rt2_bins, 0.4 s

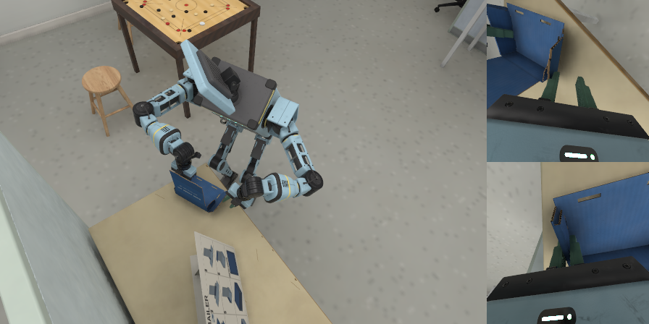R 539 -36 872, 17 -1 -98, 4 100 0, 9. L 550 219 925, 15 -48 -86, 3 88 -48, 33. Base. Camera 1119 544 2251, -50 -23 -83, -48 88 4

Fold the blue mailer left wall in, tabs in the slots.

0 128 128 128 128 128 128 255 128 112 142 174 126 128 173 128 128 128
